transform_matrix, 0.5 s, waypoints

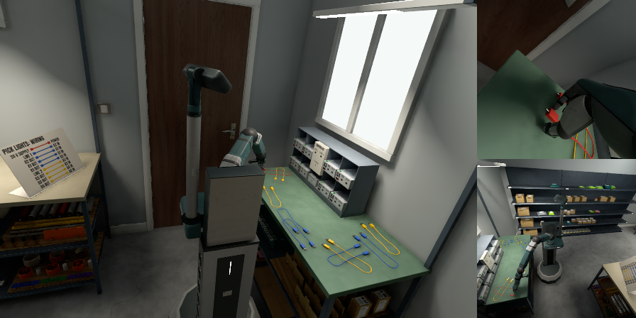R 603 -467 15, -9 -24 -97, 93 -37 0, 20, tips 15 22 125, 15 70 125, 6 43 74. Base. Camera -1011 330 918, 85 -31 -41, -30 -95 10
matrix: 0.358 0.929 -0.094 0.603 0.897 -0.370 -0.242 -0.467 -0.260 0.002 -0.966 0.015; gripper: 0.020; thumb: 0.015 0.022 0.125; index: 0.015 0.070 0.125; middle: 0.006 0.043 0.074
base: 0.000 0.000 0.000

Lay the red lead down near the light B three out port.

matrix: 0.359 0.929 -0.093 0.603 0.896 -0.371 -0.243 -0.467 -0.260 0.004 -0.966 0.012; gripper: 0.008; thumb: 0.015 0.031 0.124; index: 0.015 0.063 0.125; middle: 0.006 0.044 0.074
